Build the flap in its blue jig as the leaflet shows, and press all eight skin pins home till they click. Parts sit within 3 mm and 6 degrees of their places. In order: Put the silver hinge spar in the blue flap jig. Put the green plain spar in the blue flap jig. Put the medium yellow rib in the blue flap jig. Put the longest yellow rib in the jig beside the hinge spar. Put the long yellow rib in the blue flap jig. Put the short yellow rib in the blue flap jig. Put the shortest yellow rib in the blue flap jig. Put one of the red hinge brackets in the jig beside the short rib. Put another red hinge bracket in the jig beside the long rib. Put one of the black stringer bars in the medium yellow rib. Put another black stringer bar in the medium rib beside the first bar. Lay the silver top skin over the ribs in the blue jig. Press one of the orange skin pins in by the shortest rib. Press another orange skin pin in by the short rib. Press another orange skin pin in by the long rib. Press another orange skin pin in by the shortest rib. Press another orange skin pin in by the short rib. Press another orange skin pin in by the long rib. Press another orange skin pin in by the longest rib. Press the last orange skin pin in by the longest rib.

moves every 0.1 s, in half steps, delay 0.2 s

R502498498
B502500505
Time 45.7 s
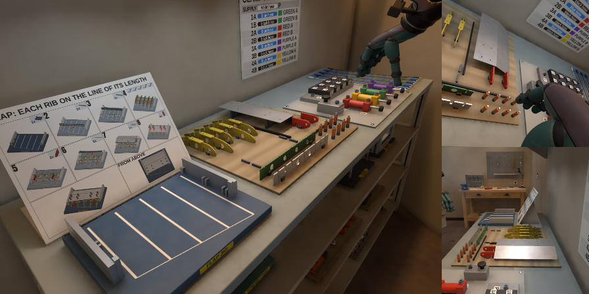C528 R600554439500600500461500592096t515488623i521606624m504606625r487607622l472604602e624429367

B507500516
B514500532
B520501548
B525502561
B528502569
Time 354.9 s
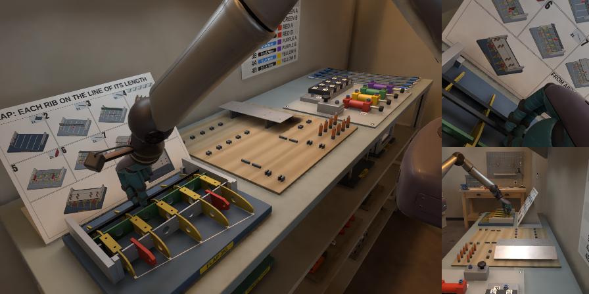C528 R450597377506600501428504569001t514538625i523554625m506554624r490542556l478541551e532486339

hold
R504502500
R504498502
R504494502
R504492502
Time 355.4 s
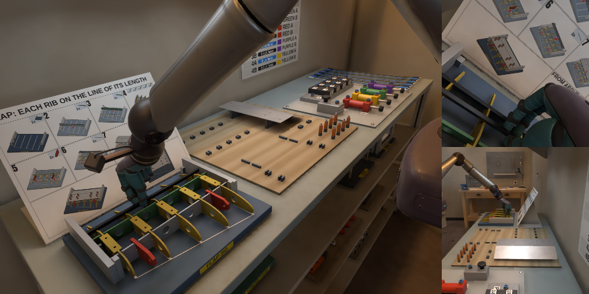C528 R450597377506600501428504569002t514538625i524554625m506555625r490542556l478541551e532486339

hold
hold
hold
hold
hold
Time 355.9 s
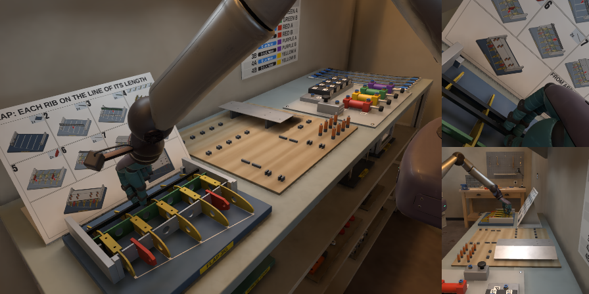C528 R450597377507600501428504569002t514538624i524555626m506555626r490542556l478541551e533486339

R504496500
Rt503512496i499495498
R506496498
hold
hold
R504498500
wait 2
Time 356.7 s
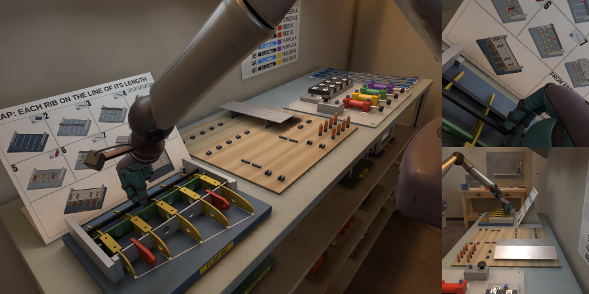C528 R450596377507600501428504569002t515539624i524555626m506556626r490542556l478541551e533485339

R502498502
R500498502
hold
R500500502502500498500
R502500502
hold
R504498500500500500500
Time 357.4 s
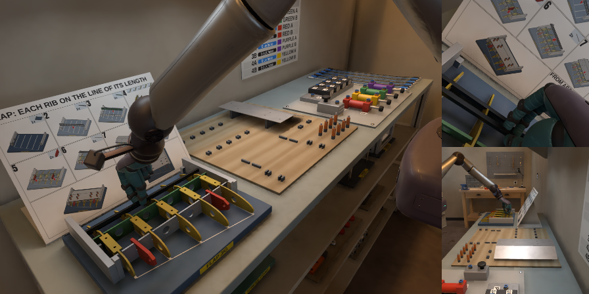C528 R450596377507600501428504569002t515539624i524555626m506556626r490542556l478541551e533486339

R504498500
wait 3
R504498500
R506498500
hold
hold
R504498500t502511497m499494497
hold
hold
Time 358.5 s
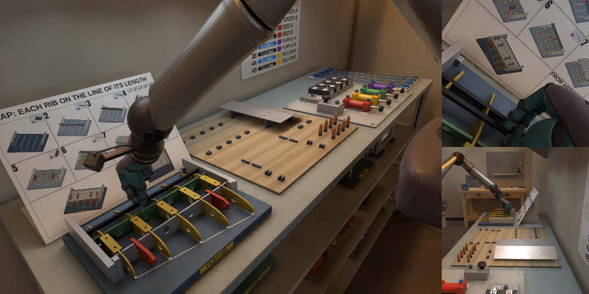C528 R450597377507600501428505569001t515539624i524555626m506556626r490542556l478541551e533486339

hold
R502500498
hold
hold
R502498498
hold
